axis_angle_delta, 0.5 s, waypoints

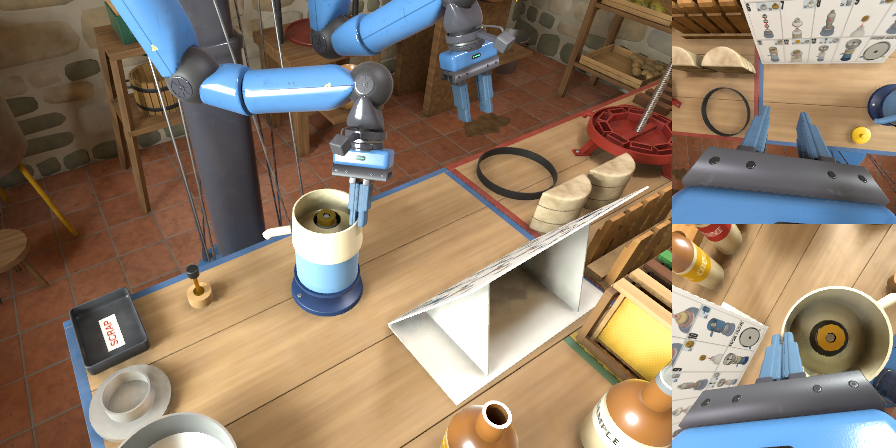R 494 37 211, 38 -31 -87, -76 -65 -10, 4. L 434 344 302, 32 12 -94, -13 -98 -17, 39. Base. Camera 987 -316 776, -61 38 -69, 52 85 1

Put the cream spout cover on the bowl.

right position: 0.0 0.0 -0.2; rotation: -0.53 0.85 0.06 0.1; gripper: 1.9
left position: -0.1 0.0 0.1; rotation: 0.13 0.08 -0.99 0.8
base: 0.0 0.0 0.0
